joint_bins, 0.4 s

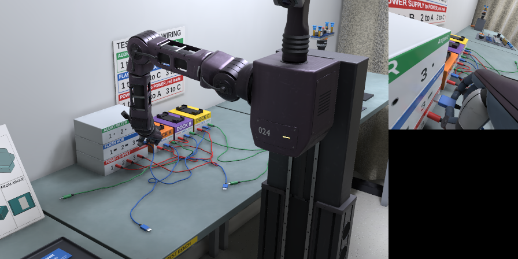R joints -17 105 -81 98 66 -37 -143, -48 -619 929, -4 -47 -88, -100 3 3, 5, tips 15 26 91, 16 50 92, 5 38 53, -9 36 47, -18 35 43. Torso joints 773. Base. Camera 1140 540 1642, -73 -57 -37, -62 79 1

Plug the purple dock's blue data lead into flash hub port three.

127 126 128 118 138 131 116 0 128 128 128 128 128 128 128 128 128 128 128 128 128 128 128 128 128 128 128
